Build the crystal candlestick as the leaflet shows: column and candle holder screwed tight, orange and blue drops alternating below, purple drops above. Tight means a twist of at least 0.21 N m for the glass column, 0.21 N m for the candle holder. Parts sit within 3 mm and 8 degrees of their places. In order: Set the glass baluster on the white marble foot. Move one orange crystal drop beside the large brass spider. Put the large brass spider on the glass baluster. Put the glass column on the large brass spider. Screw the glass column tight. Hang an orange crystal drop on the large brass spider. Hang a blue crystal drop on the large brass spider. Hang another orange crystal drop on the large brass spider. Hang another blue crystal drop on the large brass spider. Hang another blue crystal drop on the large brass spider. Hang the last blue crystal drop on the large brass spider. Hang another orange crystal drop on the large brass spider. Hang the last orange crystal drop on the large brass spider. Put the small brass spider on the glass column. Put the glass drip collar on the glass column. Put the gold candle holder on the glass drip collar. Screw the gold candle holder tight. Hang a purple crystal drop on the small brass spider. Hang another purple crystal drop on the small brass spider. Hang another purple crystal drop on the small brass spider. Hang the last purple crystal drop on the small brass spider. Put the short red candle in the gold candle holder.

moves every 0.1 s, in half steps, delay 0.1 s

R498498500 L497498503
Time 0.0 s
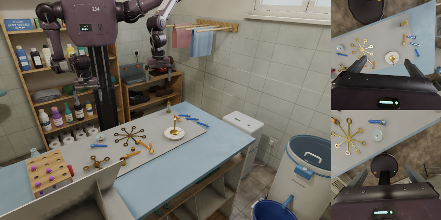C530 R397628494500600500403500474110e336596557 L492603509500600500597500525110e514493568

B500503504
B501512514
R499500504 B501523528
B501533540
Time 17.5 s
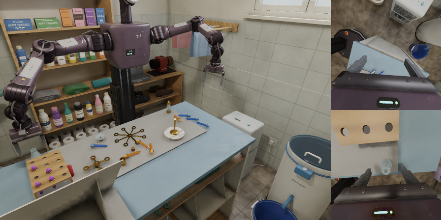C530 R349661428500600500421500439079e353560497 L582629569499600500585501447110e558542637

R499544504e516522488
R503528503
R502514502
R500504502
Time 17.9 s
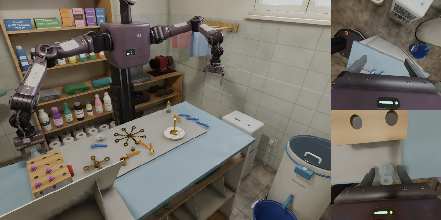C530 R349670428500600500421500439064e355565495 L582629569500600500585501447110e558542637

R501500504
hold
hold
R498498502500500500466
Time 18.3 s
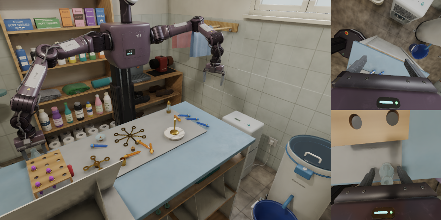C530 R349671428500600500421500439064e355565495 L582629569499600500585501447110e558542637

hold
hold
hold
hold
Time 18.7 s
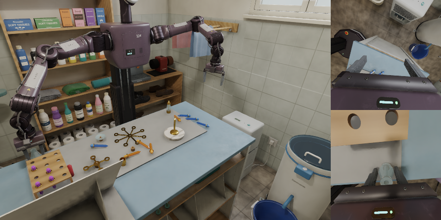C530 R349671428500600500421500439042e356565495 L582629569499600500585501447110e558542637

hold
R501494504
R501484504
R501474504
R501472504
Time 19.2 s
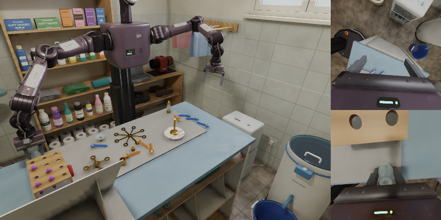C530 R349669428500600500421500439041e355565495 L582629569499600500585501447110e558542637

R500472502
R500478500
R498486502
R500492502
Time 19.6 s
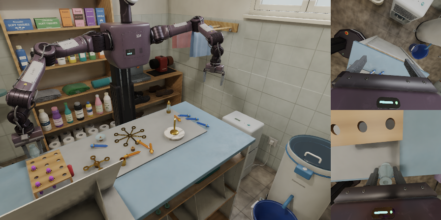C530 R349664428500600500421500439041e353563496 L582629569499600500585501447110e558542637

hold
hold
hold
R512494506
R527490510500498500500
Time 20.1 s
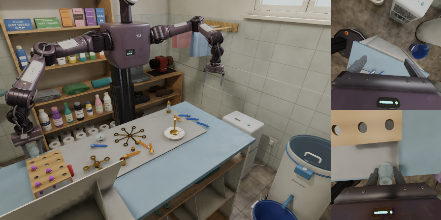C530 R349664428500600500421500439041e353563497 L582629569499600500585501447110e558542637

R550484522500494500500
R571478533500492500500
R595474538500490500500
R612472540500488500500
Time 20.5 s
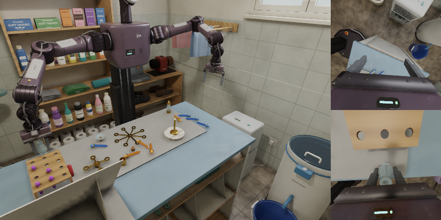C530 R359661431500600500423500436041e349561499 L582629569499600500585501447110e558542637

R616472543500488500500
R619474545502486498500
R617476545502486498500e526488480 Le501500494
R614478544500488500500
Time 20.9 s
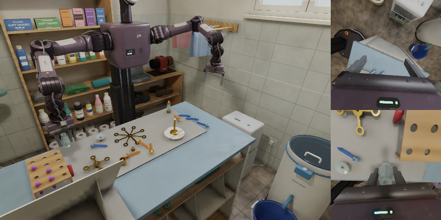C530 R385656440500600500430500429041e349560500 L583629569499600500585501447110e558542637

R613478544500488500500
R611480547502488500500
R613478544500488498500
R614476542500486498500e566486467
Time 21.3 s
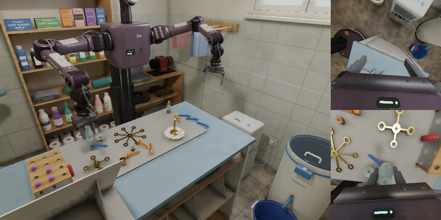C530 R411651449500600500437500422041e357558494 L583629569499600500585501447110e558542637

R614474542502486500500e576484464
R614470540500488500500e585472468
R614472544500488500500e597462474
R613470546500488500500e602462481
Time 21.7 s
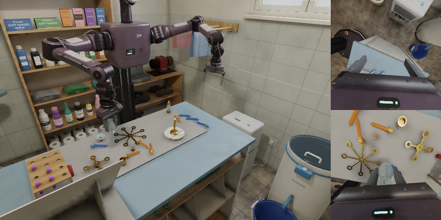C530 R437646457500600500445500417041e372554487 L583629569499600500585501447110e558541637

R611472547500488500500e604474487
R613476544500486498500e605474495
R614478540502486498500e610474504
R615476538500488498500e616482513
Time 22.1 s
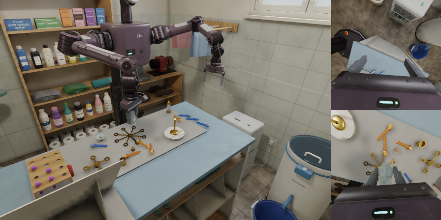C530 R463641467500600500454500411041e394547483 L583629569499600500585501447110e558542637

R616476539500488498500e615490521
R614476544500488500500
R611472545500488500500e612486542
R604472544500486498500e606482552
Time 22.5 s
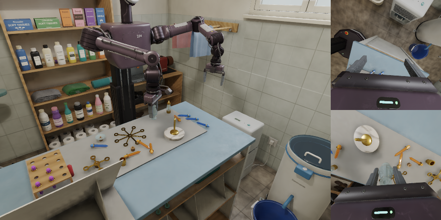C530 R489636475500600500462500407041e419543487 L583629569499600500585501447110e558542637

R593482538500488498500e597494556
R579498533500490498500
R552514523500492498500
R525526511500494498500
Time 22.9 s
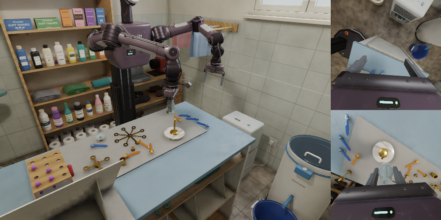C530 R511632483500600500471501404041e440542498 L583629569499600500585501447110e558542637

R507526503
R498520500
R496512501
R496508501
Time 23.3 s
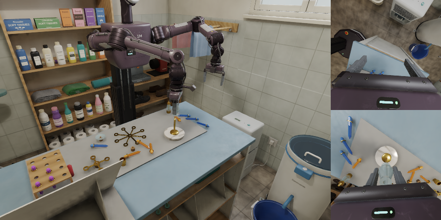C530 R515638484501600500473501404041e444546500 L583629569499600500585501447110e558542637

hold
R496500501
hold
hold
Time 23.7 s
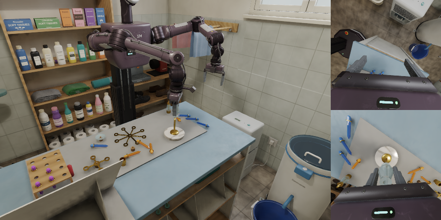C530 R516640484501600500473501404041e444547500 L583629569499600500585501447110e558542637

hold
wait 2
R492498500
hold
hold
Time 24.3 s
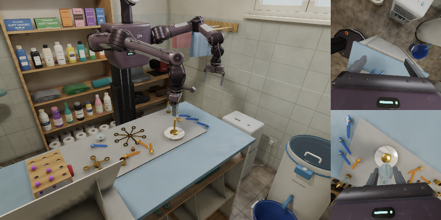C530 R515640484501600500473500404041e444547500 L583629569499600500585501447110e558542637

hold
R496504499
R495512497
R496516499
R496518501
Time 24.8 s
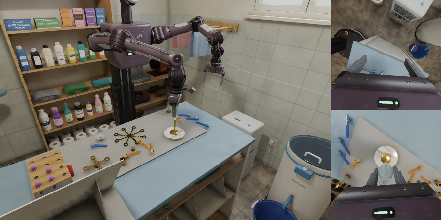C530 R515641484501600500473501404041e444547500 L583629569499600500585501447110e558542637

R494524499
R494532499
R496546499
R496560499498500500500
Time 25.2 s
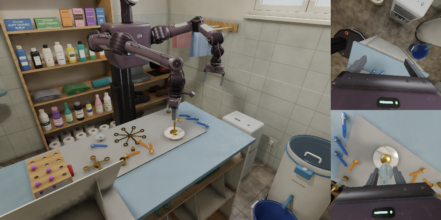C530 R515647484501600501473501404041e445551500 L583629569499600500585501447110e558542637

R498562498
R499556496
R500540498
R498524498
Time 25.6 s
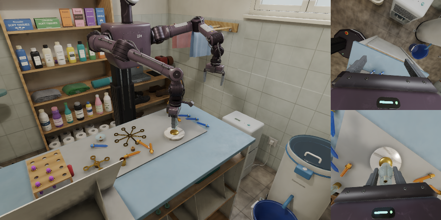C530 R515660484500600500474500404041e448560502 L583629569499600500585501447110e558542637

R498514498
R498506498
R498500498
hold
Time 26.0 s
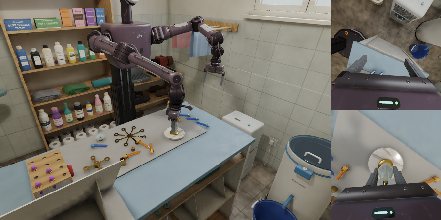C530 R515665484501600500473500404041e448563502 L583629569499600500585501447110e558542637

hold
R498500498500500500517
hold
hold
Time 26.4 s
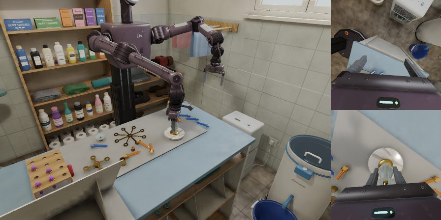C530 R515665484500600501473501404041e449563503 L583629569499600500585501447110e558542637

hold
hold
hold
L497496503500500498500
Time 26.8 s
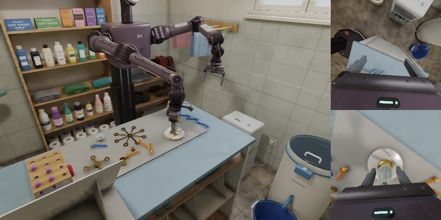C530 R515665483500600500473501404058e449563503 L583629569499600500585501447110e558542637

hold
hold
hold
hold
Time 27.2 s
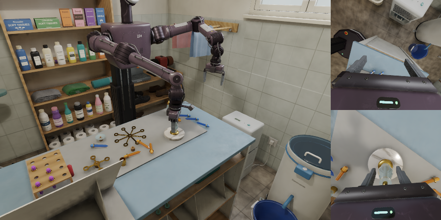C530 R515665483501600500473500404058e449563503 L583629569500600500585500447110e558542637

R496486501
R496470501e503480503 L496498501
R496446501
R492426500
